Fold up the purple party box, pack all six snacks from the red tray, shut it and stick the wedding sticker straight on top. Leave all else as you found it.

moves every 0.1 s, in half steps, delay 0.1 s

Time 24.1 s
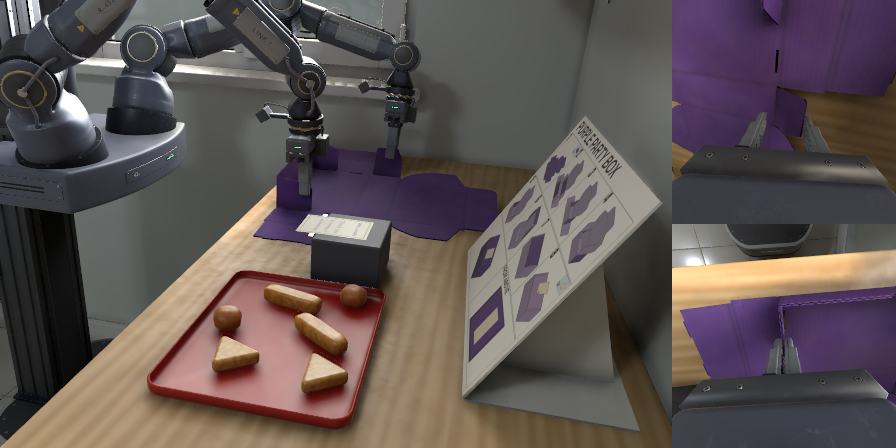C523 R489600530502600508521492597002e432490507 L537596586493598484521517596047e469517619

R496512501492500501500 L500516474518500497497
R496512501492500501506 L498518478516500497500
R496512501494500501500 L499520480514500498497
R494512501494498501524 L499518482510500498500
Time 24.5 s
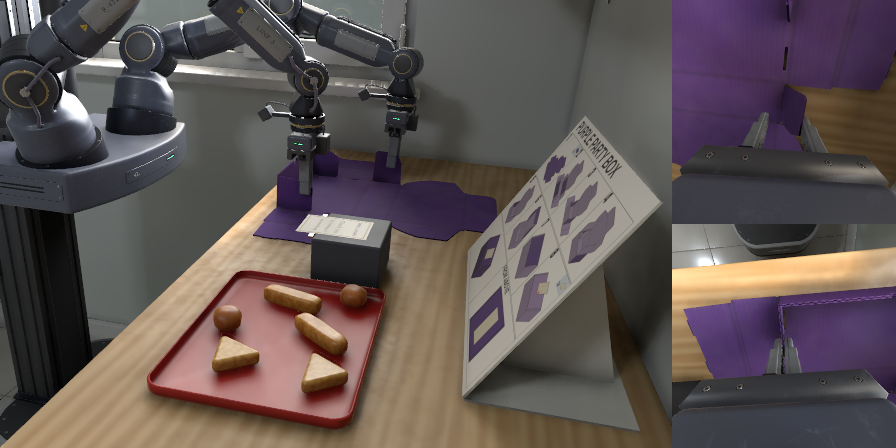C523 R489600531501600502521498598002e433490511 L538599582494600497521504598041e471518610

L501514492506500499497
L502516500
R498496498 L501502506500500500497
R496482501
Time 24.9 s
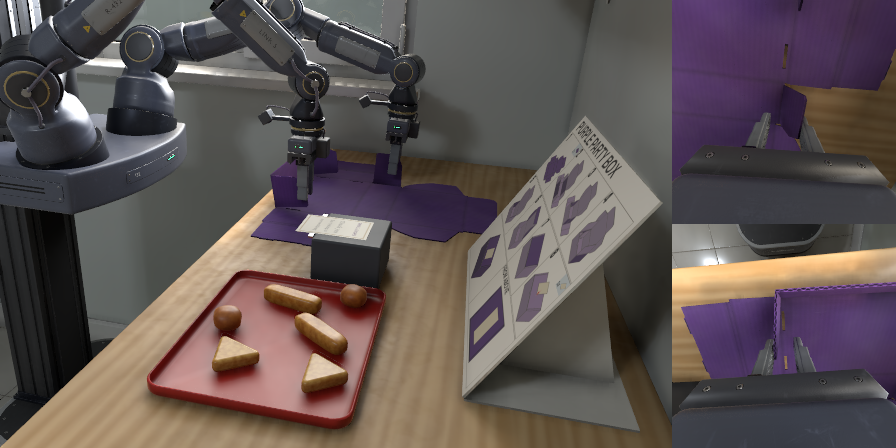C523 R489602531500600500520500598026e433491513 L539602581495600501521500598036e471520606

R496468501 L496496501498500498497
R498454502500500500517
R504432513499500496500 L498498498500500500497
R509426531499500492538
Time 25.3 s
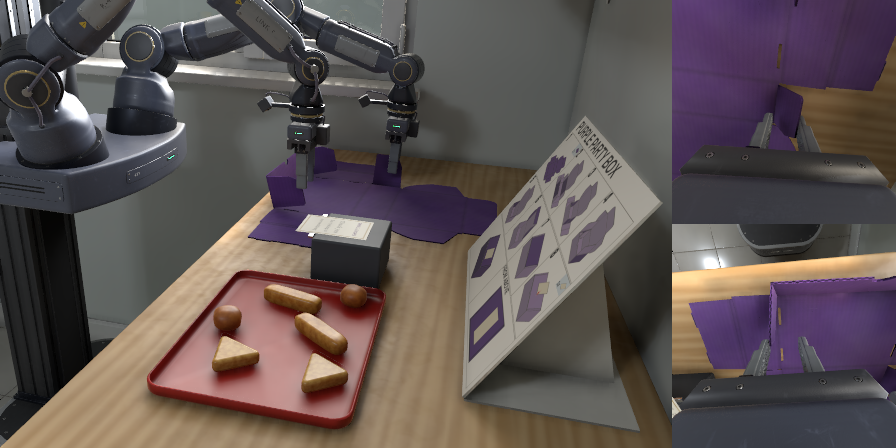C523 R489594531501600500520500598043e430488512 L539602581495600500521501598030e471520607

R516462562498500486500 L496498501500500500497
R522516584497500482528 L496498501
R515566568495500485500 L498498500500500500497
R506592539
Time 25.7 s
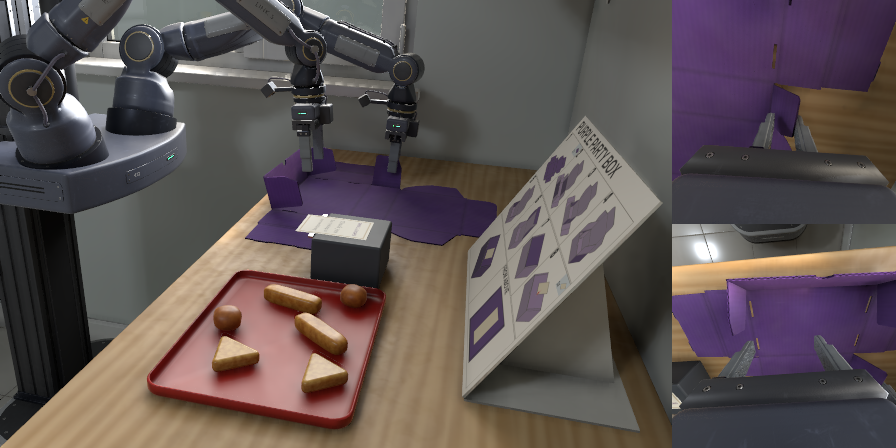C523 R493590545511599498520500598085e427485520 L538601581495600500521501598024e471520607

R500590512499500496500 L498498498500500500497
R498570502
R496546499 L496498499500500500497
R496528499 L496498499502500500511
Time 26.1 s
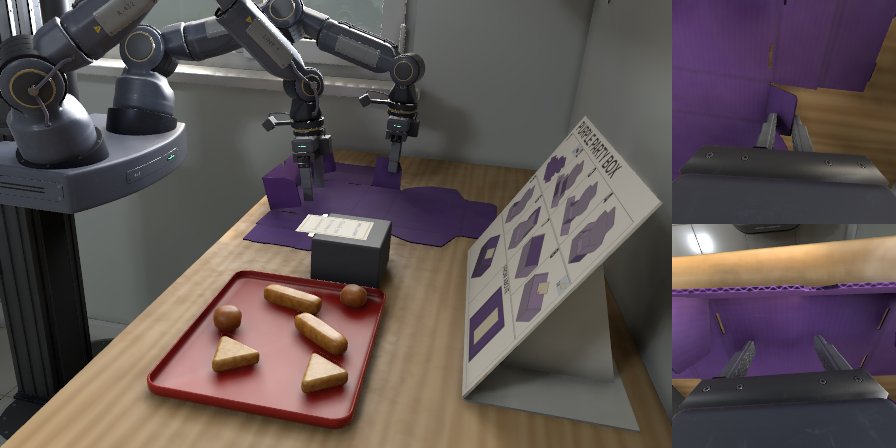C523 R494608548513599497520500598085e433494528 L539601581495600500521501598019e471520607

R498518498
R498514498 L497498496498500500500
R498516498 L490482475482500503500
L485466456469500507500
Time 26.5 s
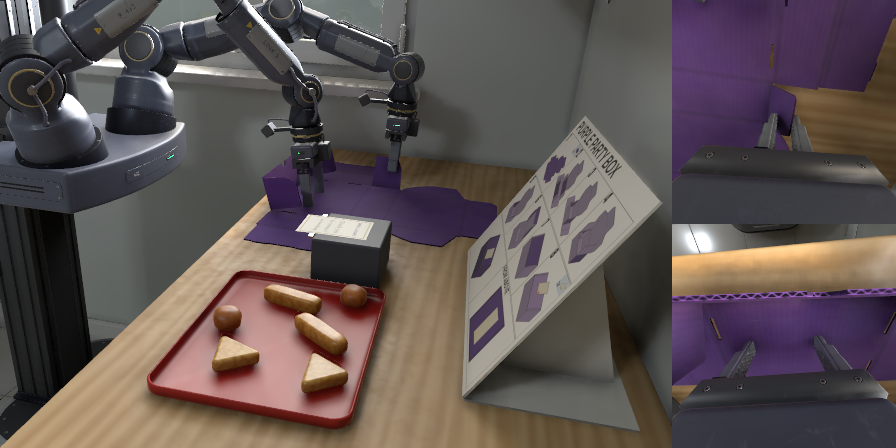C523 R493610548514599497520500598085e435496529 L538601580494600498521503598027e471520607

L487474456467500507500
L490496465471500507500
L491508471473500506500
L491514471471500507500
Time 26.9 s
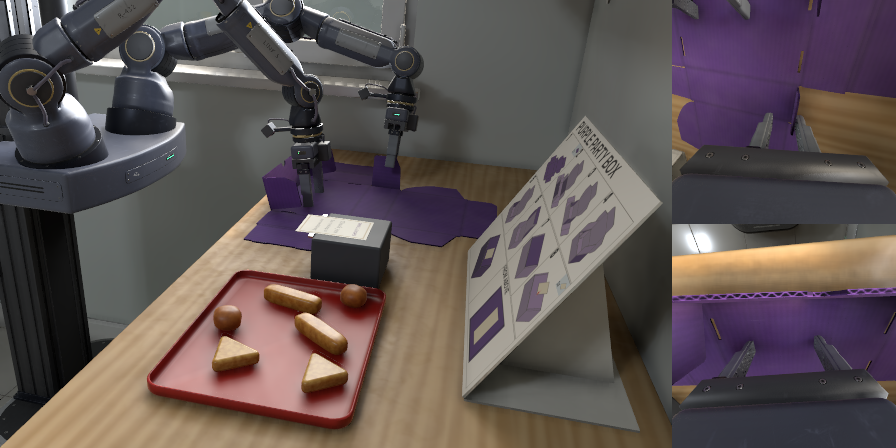C523 R493610548514599497520500598085e435496528 L536597572489596476521526594032e471520612

L492520473474500504500
L492526477480500503500
L493526481490500504500
L493530485496500501500
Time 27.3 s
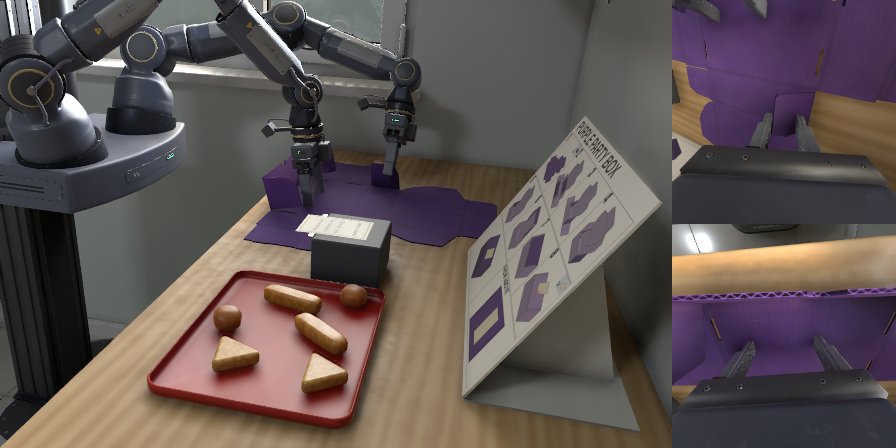C523 R493610548514599497520500598085e435496528 L534601567486591460520542589033e472525616

L494538487
L496544490
L497544492
L497544494
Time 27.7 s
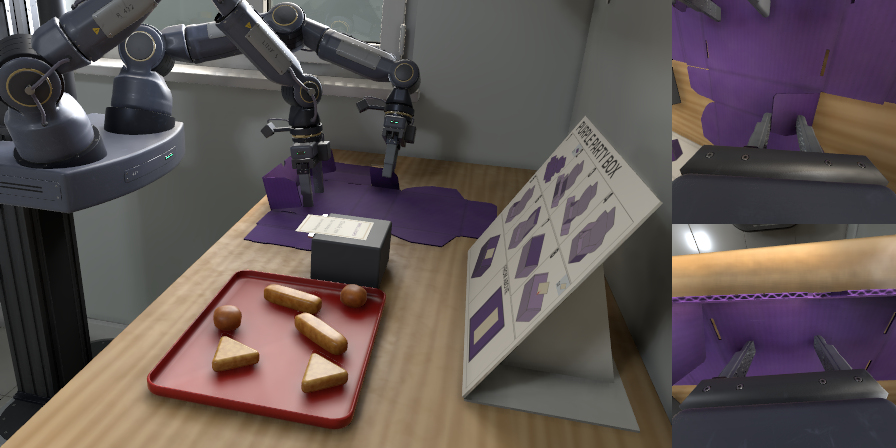C523 R493610548515599497520500598085e435497529 L534602565487591461520541589036e473526615

L497542496496500503507
L497542496
hold
hold
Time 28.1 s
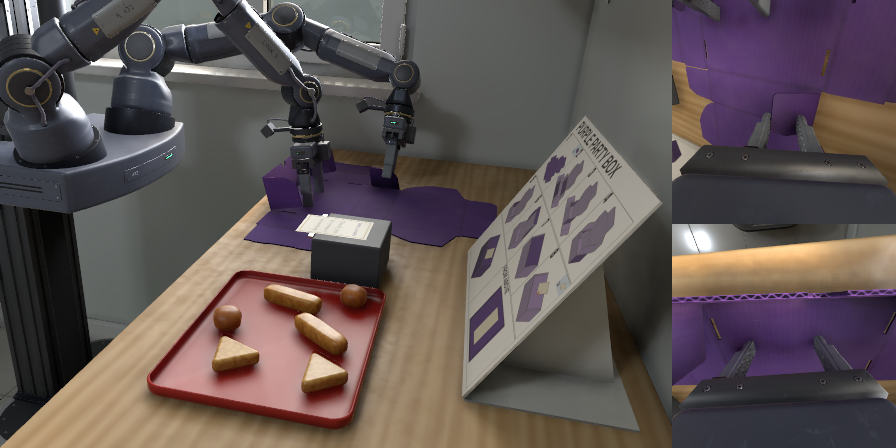C523 R493610548515599497520500598085e435497529 L534602565487591462520540589036e473526614

hold
hold
hold
L499522504506500499500
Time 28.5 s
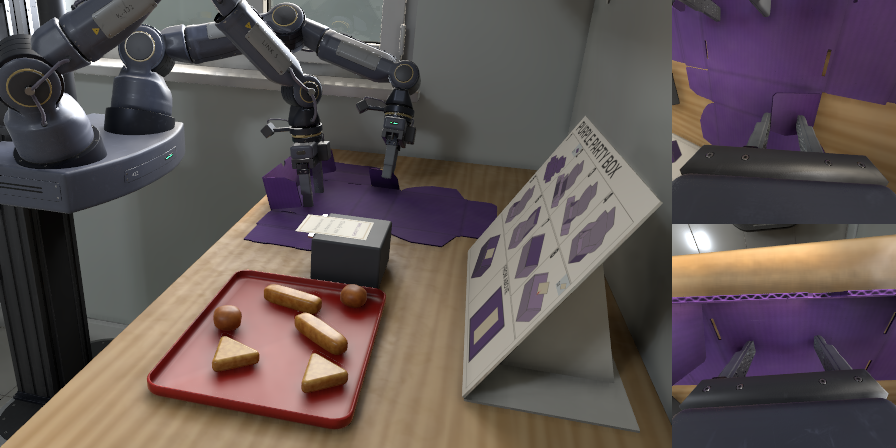C523 R493610548515599497520500598085e435497529 L534602565487591461520541589036e473527614

L502502512518500497500
L505482530530500495500e493472485
L508468547535498492500
L508468547533498493500
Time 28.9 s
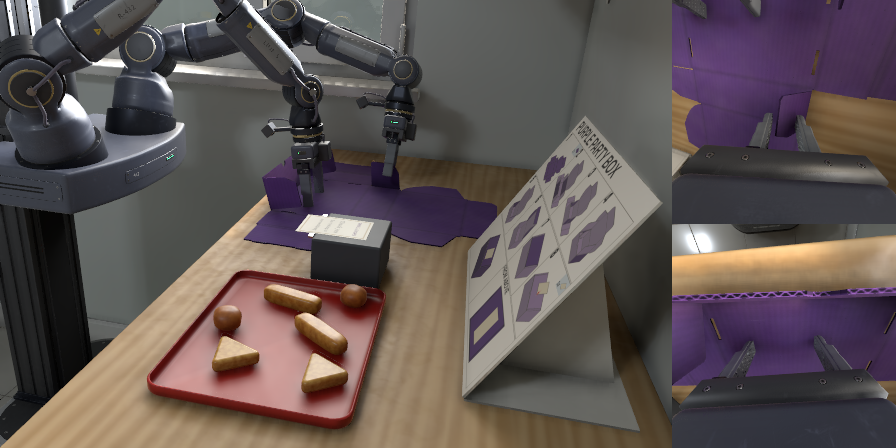C523 R493610548513599497520500598085e435496528 L535600569489596476521526594033e472523612

L508480549531500493497
L512510549527500494500
L515530542521500495500
L510526527514500498500
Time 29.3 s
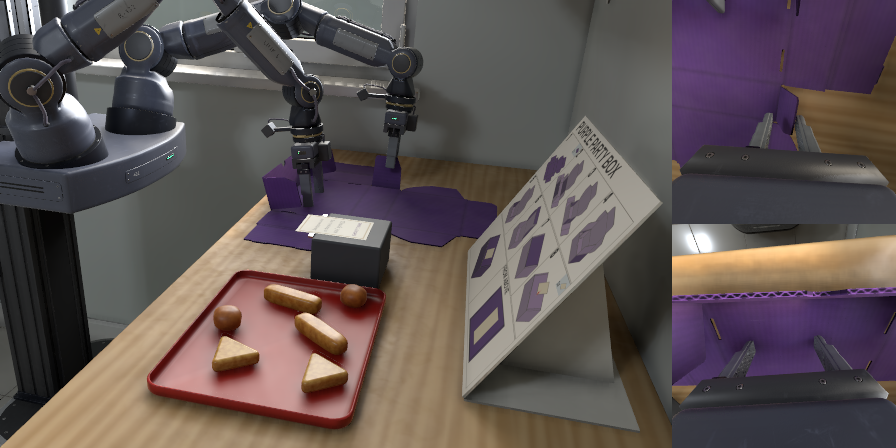C523 R493610548514599497520500598085e435496528 L537599579494600496521505598030e471518609

L504508510506500499497
hold
L498498500500500500497
hold
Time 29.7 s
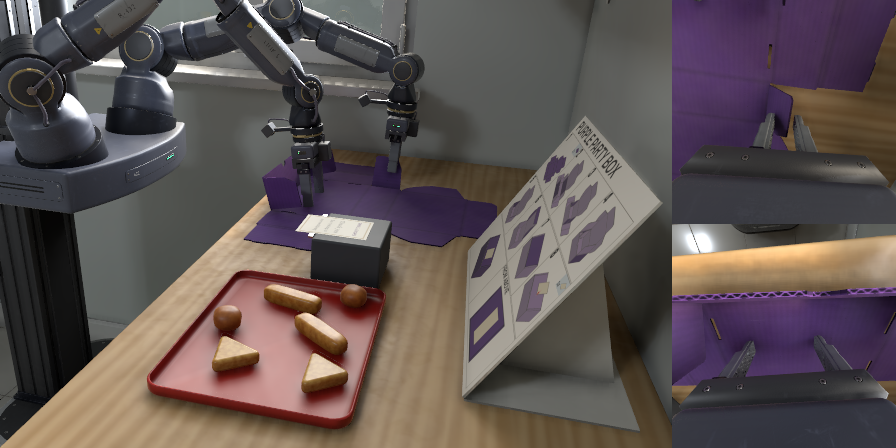C523 R493610548514599497520500598085e435496528 L538601581495600501521500598024e471520607

L498500498500500500497
hold
L498500498500500500497
hold
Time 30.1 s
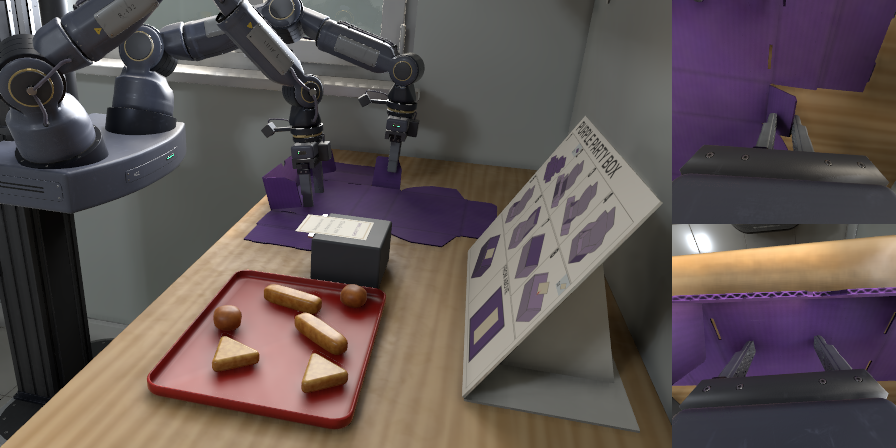C523 R493610548514599497520500598085e435496528 L538601581495600500521501598019e471520607

L500500502502500500497
hold
L500502502502500500497
hold
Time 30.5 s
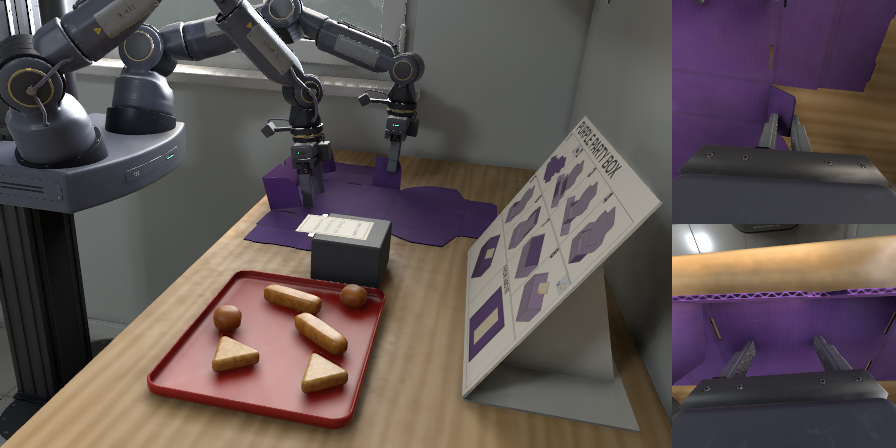C523 R493610548514599497520500598085e435496529 L538601581495600500522501598017e471520607

L501502504502498498497
L497498505500498488497
L495494507497498480497
L489490510496498474497
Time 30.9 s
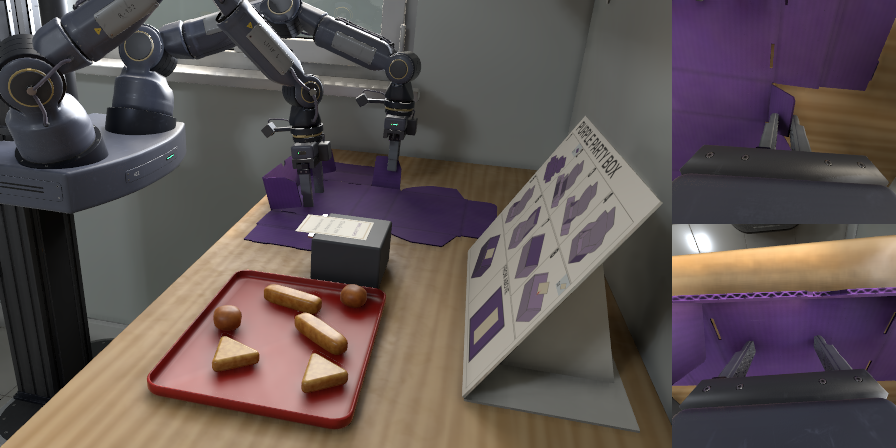C523 R494610548514599497520500598085e435496528 L538601581500600499522501598016e470517609

R498516498500502500500 L487488508497498468497
L483486507496498464497
L481484507494500461497
L477484510493500459497
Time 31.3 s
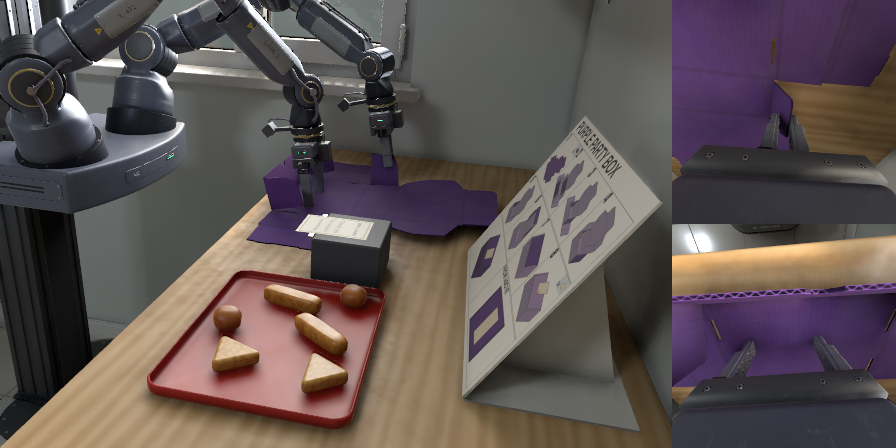C523 R494610549513599498520500598085e435496528 L536598581524597494522501598013e464503616

L475484508493500459500
L479486507495498466497
L484490501494500477500
L488494502497500480497e480474453
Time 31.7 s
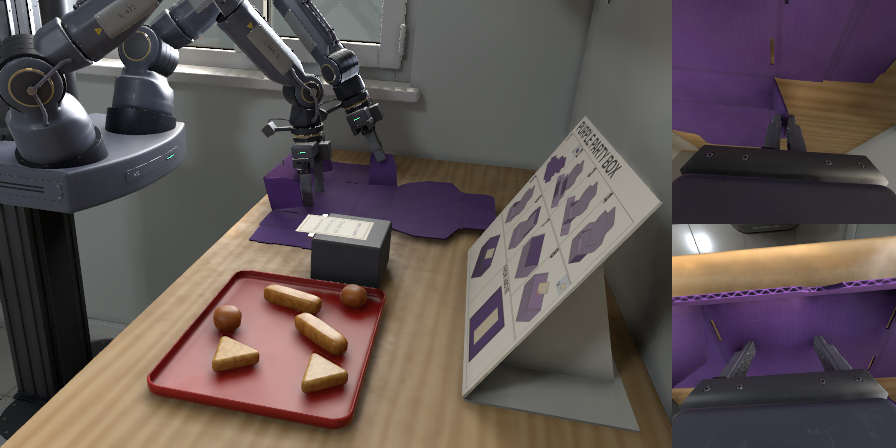C523 R494610549513599497520500598085e435496529 L532596583549586489521500598008e455490615

L484500503497500482500e480480416
L481502507497500484500e474486377
L473502508500500486500
L466504514502498486500
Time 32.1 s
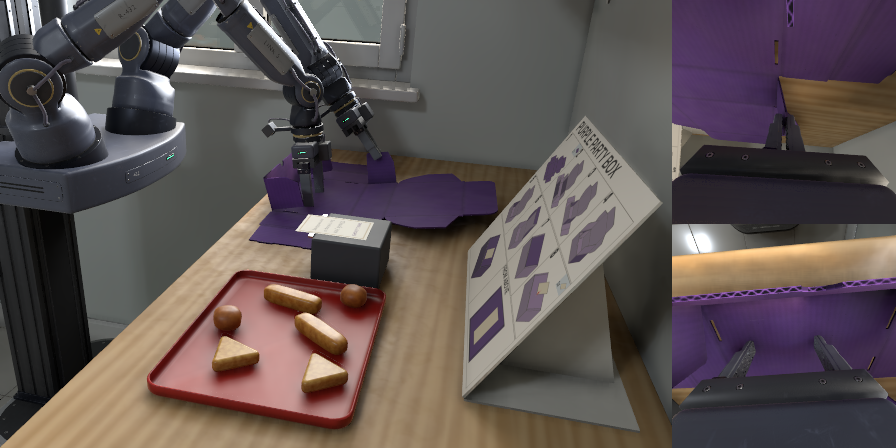C523 R494610549513599497520500598085e435497529 L529595582561577484523503597005e450485597

L460508515505498495506
L460514517507500505500
R499516494 L458522517508500511500
L456528517508500513500e498498500
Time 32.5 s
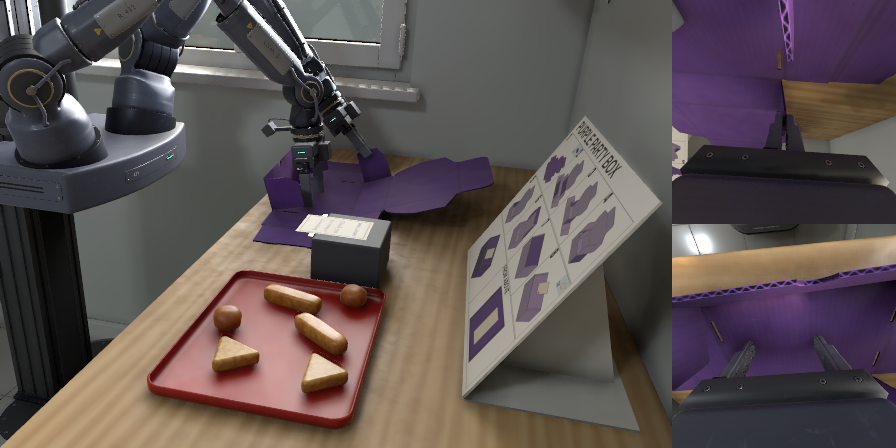C523 R493610549513599497520500598085e435497529 L523594584565574484522502598005e445485581

L458534513508500515506e503500506
L463536510507500517500e508502513
L469536509507502517500e511502518
L475536510509500517500e514504522
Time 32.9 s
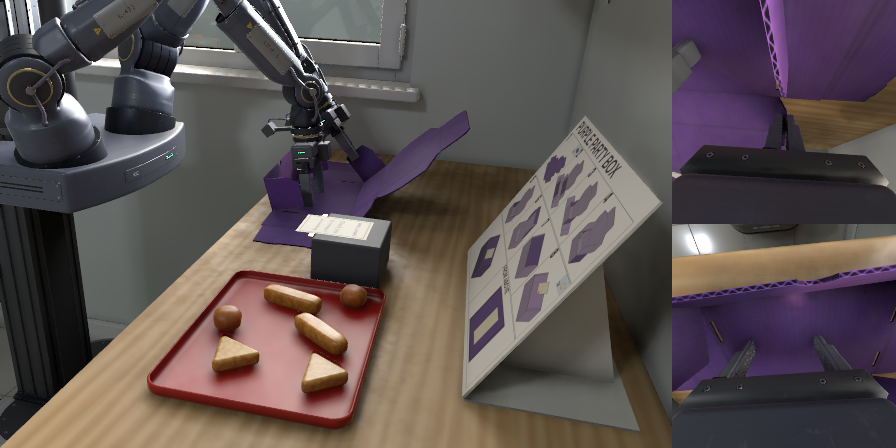C523 R493610549514599497520500598085e435497529 L516597586560579485522502598006e444483583

L481534509508498515500
L487530508506498513500
L493526507
hold
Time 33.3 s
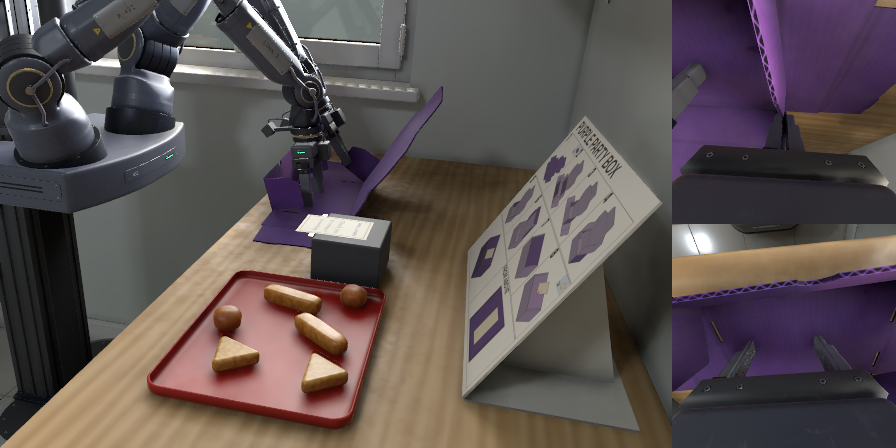C523 R493610549514599497520500598085e435497529 L512601586554583486523502597005e445482588

L501516504
hold
hold
L500510502505498503515
L498504500505498503529
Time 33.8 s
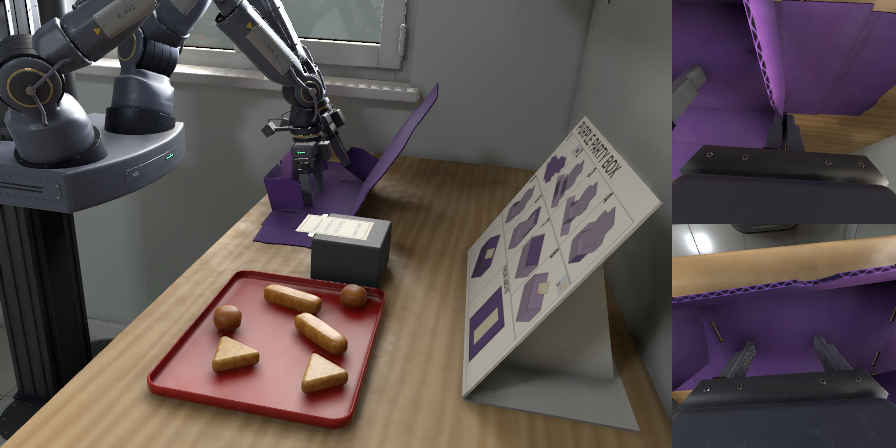C523 R493610549514599497520500598085e435497529 L512601586553584486523502597005e445482589

hold
hold
hold
L500496498
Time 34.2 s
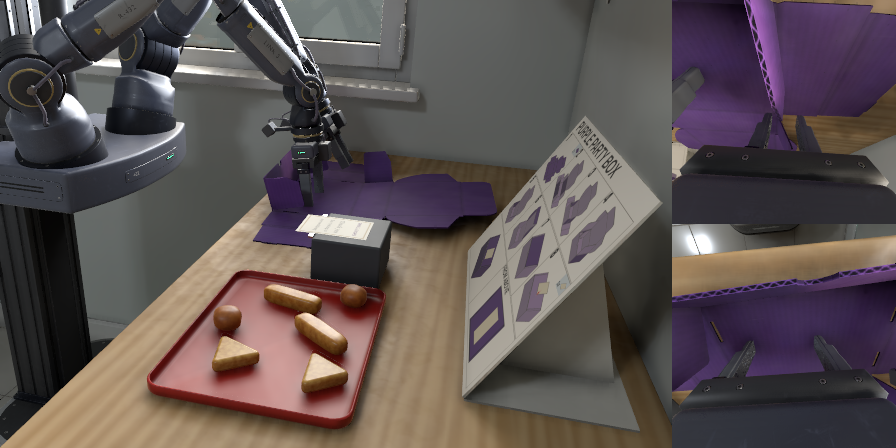C523 R493610549513599497520500598085e435497529 L512602587552584488522501598034e445482589

L511492492500498498500
L522486488499496496500
L536478482499496494500
L547470480499496492500
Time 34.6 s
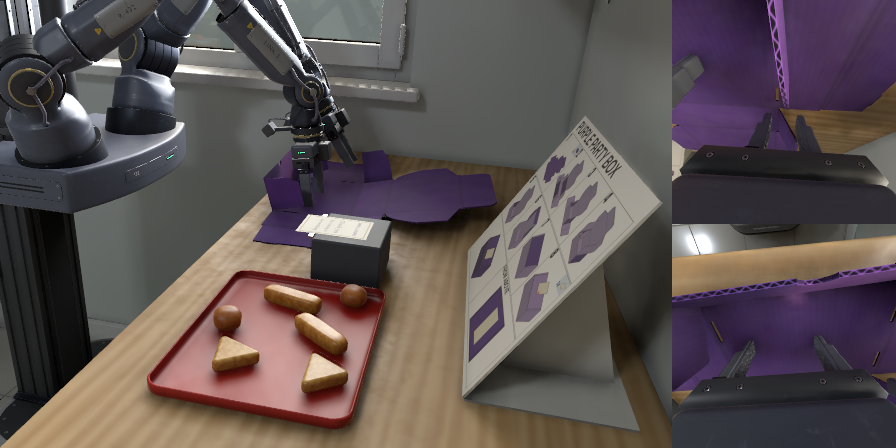C523 R493610549513599497520500598085e435497529 L515600585554584488520501598034e445482589

L544474483499496492500
L530480487499496494500
L517488491
hold
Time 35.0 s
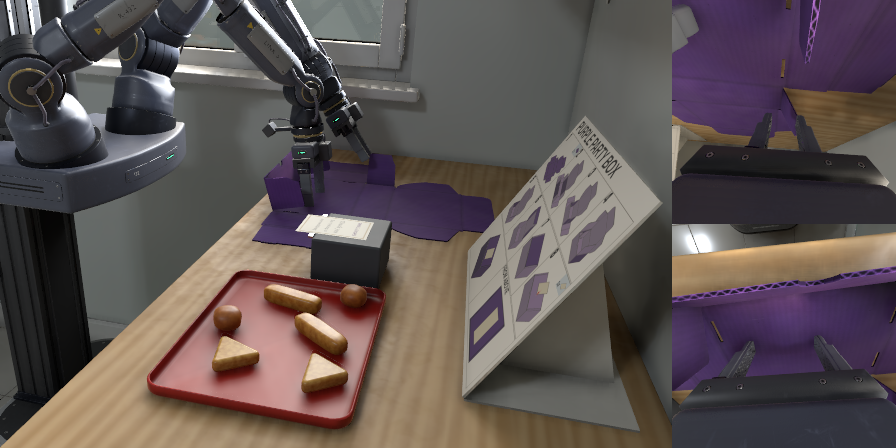C523 R494610549514599497521500598085e435497529 L524595582558581489517501598034e446482591

hold
hold
L493492497501502506505
L492480499502502512515
